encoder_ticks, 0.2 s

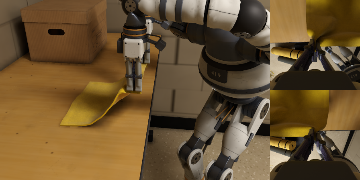R joints 154 49 82 126 -58 -92 123, 310 -166 147, 1 0 -100, -73 -69 -1, 6. L joints 145 2 74 64 -58 -91 11, 471 -12 146, 0 0 -100, -73 -68 0, 4. Torso joints 356. Camera 901 547 494, -54 -70 -46, -79 61 0
3801,2602,2978,3479,1390,998,3442,6,3696,2073,2893,2777,1393,1014,2176,4,356

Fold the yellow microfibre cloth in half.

3818,2589,2988,3462,1421,983,3437,4,3715,2083,2896,2790,1406,1004,2191,2,356
